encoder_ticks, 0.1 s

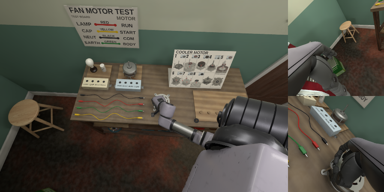R joints -26 8 98 -24 -47 57, 303 -372 74, 0 1 -100, 77 -63 -1, 0, tips 15 35 108, 21 54 110, 5 45 63, -12 42 56, -28 39 51. L joints -52 49 123 -4 -37 58, 265 414 197, 0 0 -100, -99 -14 0, 96, tips 15 12 123, 26 -105 124, 5 -106 125, -16 -106 122, -40 -102 103. Torso joints 662. Base. Head -57 65. Camera 193 -51 953, 23 -35 -91, -84 -54 0
1753,2133,3160,1770,1518,2700,0,15,35,108,21,54,110,5,45,63,-12,42,56,-28,39,51,1454,2606,3445,2005,1624,2713,96,15,12,123,26,-105,124,5,-106,125,-16,-106,122,-40,-102,103,662,0,0,2048,1399,2788

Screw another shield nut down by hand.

1822,2061,3104,1620,1326,2994,1,17,44,104,21,46,104,5,45,63,-12,42,56,-27,39,51,1455,2606,3445,2007,1623,2711,96,15,12,123,26,-105,124,5,-106,125,-16,-106,122,-40,-102,103,662,0,0,2048,1399,2788
